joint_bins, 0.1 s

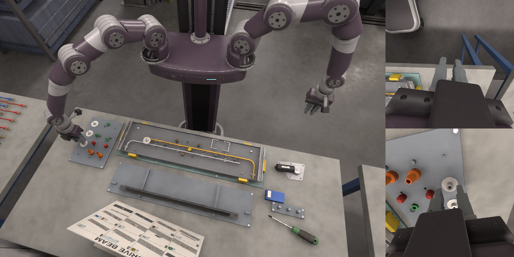R joints 49 67 27 50 0 37 -43, 378 -560 47, -1 1 -100, -11 -99 -1, 28. L joints 73 36 22 104 1 18 90, 166 532 163, 0 -1 -100, 27 96 0, 16. Torso joints 887. Base. Camera 805 87 1015, -49 -8 -87, -12 99 -2

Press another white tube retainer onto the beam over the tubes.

128 128 128 128 128 128 128 75 128 128 128 128 128 128 128 41 128 128 128 128
